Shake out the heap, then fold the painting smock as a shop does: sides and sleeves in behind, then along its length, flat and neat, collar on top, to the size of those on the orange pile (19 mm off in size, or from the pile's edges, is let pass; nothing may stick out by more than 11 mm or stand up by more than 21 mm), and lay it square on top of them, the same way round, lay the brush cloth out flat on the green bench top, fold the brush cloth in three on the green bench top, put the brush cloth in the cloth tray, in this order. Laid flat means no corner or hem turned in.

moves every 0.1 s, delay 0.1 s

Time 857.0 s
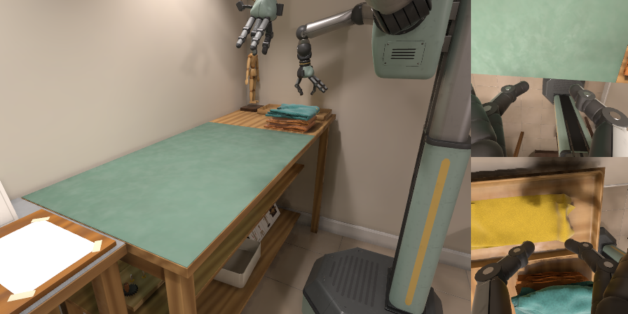C521 R600563660515599505586490451041t500470645i523603629m500528646r477601631e653467634 L520503493488599506548501588055t500537645i523397629m500464647r477398629e539424415

R501499500
R502499502 B500503500
R504499504 B500506500
R505498505 B500508500
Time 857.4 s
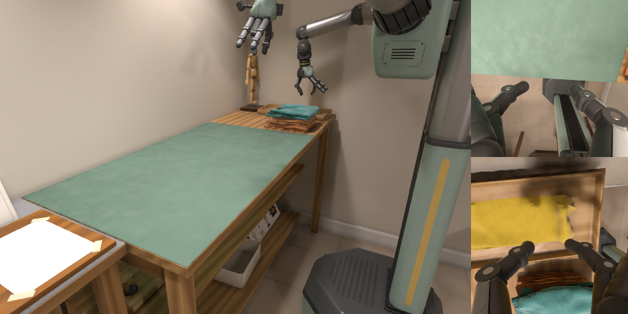C521 R600564661515599505586490451041t500470645i523603629m500528646r477601631e653467633 L520503493488599506548501588055t500537645i523397629m500464647r477398629e539424415

R505498507 B500510500
R507499509 B500513500
R508499510 B500514500
R507498511 B500514500
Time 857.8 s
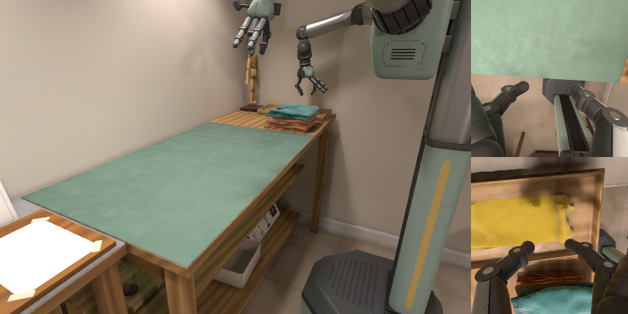C521 R600564660515599505586490451041t500470645i523603629m500528646r477601631e652467629 L517503488488599506548501588055t500537645i523397629m500464647r477398629e537424411

R507499512 B500514500
R507499511 B500514500
R507499509 B500512500
R506498508 B500510500
